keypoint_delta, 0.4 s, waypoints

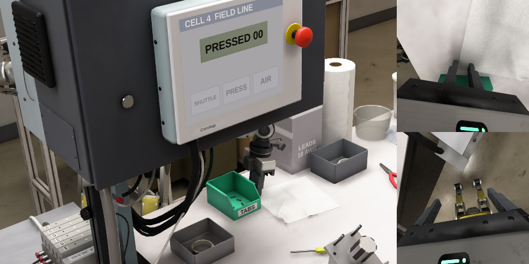R -416 817 1756, 0 100 0, -99 0 17, 110. L 109 1019 1656, -15 99 -8, 42 -1 -91, 24. Camera 1033, -3 44 90, 100 6 0

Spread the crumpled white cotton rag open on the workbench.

R500500500 L500501499490500523511500479
